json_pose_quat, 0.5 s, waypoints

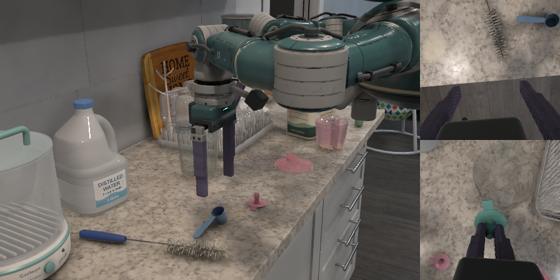R 442 -52 194, 38 6 -92, 17 -99 0, 11. L 268 323 193, 0 0 -100, 0 -100 0, 80. Camera -91 930 520, 49 -80 -34, -86 -51 -3
{"right": {"position": [0.442, -0.052, 0.194], "rotation": [0.015, -0.977, -0.083, -0.196], "gripper": 0.011}, "left": {"position": [0.268, 0.323, 0.193], "rotation": [0.000, 1.000, 0.000, 0.000], "gripper": 0.080}}

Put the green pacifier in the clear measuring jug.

{"right": {"position": [0.499, -0.061, 0.197], "rotation": [0.018, -0.958, -0.094, -0.271], "gripper": 0.009}}
